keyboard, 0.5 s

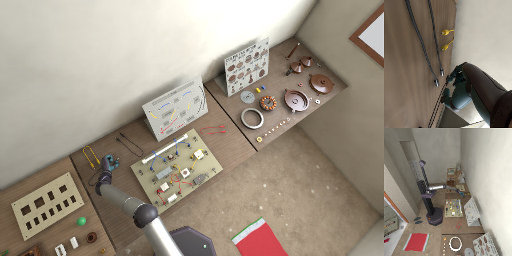R -355 1287 337, 48 60 64, -80 0 60, 9, tips 18 30 107, 18 64 108, 6 44 74, -10 40 66, -21 39 59. Base. Camera 1323, 8 91 40, 100 -9 0

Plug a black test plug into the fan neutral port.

> f22 s1 q1
